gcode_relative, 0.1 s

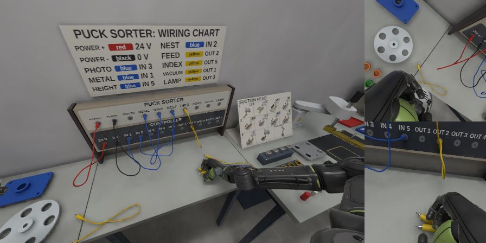R 430 -231 15, 20 49 -85, 97 -21 11, 15, tips 18 26 106, 17 68 108, 7 44 75, -10 40 66, -21 40 60. L 348 299 327, -4 -87 -49, -37 -44 82, 14, tips 17 -26 106, 17 -68 108, 7 -44 74, -10 -40 66, -21 -39 59. Base. Head -17 36. Camera 105 -25 607, 77 -24 -59, -29 -96 0

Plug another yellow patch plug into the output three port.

T1 G91 G1 X-0.5 Y0.8 Z-4.0 A0.1 B0.1 C-0.3 S14.7
